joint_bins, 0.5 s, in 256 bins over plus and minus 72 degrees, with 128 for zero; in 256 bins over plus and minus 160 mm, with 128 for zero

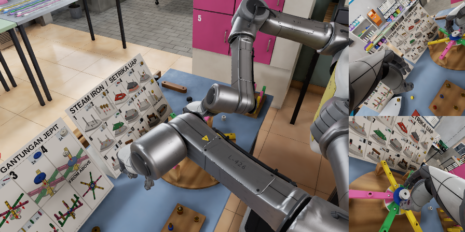R joints 113 5 -92 101 81 -93 144, 502 204 120, 0 -1 -100, 90 -44 0, 45, tips 14 20 134, 25 81 136, 7 81 135, -11 43 71. L joints 108 120 -101 119 110 -55 -6, 483 533 244, 0 0 -100, -92 40 0, 32, tips 15 -27 134, 25 -75 135, 7 -75 135, -11 -44 71. Torso joints 626. Base. Camera 204 849 804, 38 -65 -66, -87 -48 -2

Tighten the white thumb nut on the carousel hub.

123 148 120 149 89 171 71 110 128 128 128 128 128 128 128 128 128 128 128 128 128 128 128 128 128 127 128 79 128 128 128 128 128 128 128 128 128 128 128 128 126 128 128 128
